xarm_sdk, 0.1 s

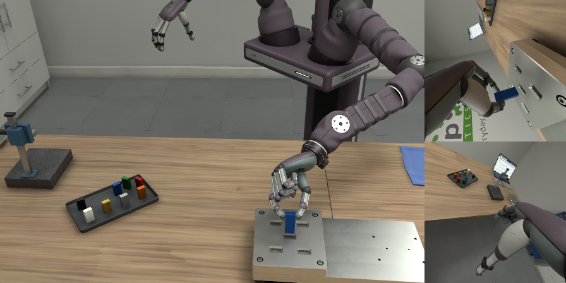R 520 -194 286, 0 0 -100, 100 0 0, 114, tips 15 -24 137, 21 109 141, 4 109 141, -13 110 136, -28 111 118. L 748 583 131, 62 61 -50, -70 71 0, 8, tips 15 -24 139, 15 -58 141, 7 -37 67, -9 -36 58, -23 -35 52. Camera 1356 1116 849, -50 -68 -54, -78 62 -5
right.set_servo_cartesian([519.5, -193.6, 286.0, -179.9, 0.1, 90.0])
right.set_gripper_position(850)
right.move_thumb(15.1, -24.4, 137.4)
right.move_index(21.0, 109.2, 140.6)
right.move_middle(4.0, 109.5, 140.5)
right.move_ring(-12.5, 110.0, 135.9)
right.move_little(-28.1, 111.1, 118.1)
left.set_servo_cartesian([747.7, 583.2, 131.5, -179.7, 59.9, -135.2])
left.set_gripper_position(63)
left.move_thumb(15.2, -24.0, 139.4)
left.move_index(15.4, -57.7, 140.5)
left.move_middle(6.5, -37.2, 66.6)
left.move_ring(-8.9, -36.1, 58.3)
left.move_little(-22.9, -35.0, 52.4)

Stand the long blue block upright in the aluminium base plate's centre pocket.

right.set_servo_cartesian([519.5, -193.4, 286.0, -179.9, 0.1, 90.0])
left.set_servo_cartesian([747.6, 583.5, 129.1, -179.3, 59.9, -134.3])
left.set_gripper_position(0)
left.move_thumb(15.4, -30.9, 138.2)
left.move_index(16.3, -51.4, 138.5)
left.move_middle(6.5, -37.2, 66.7)
left.move_ring(-8.9, -36.1, 58.4)
left.move_little(-22.8, -35.0, 52.5)
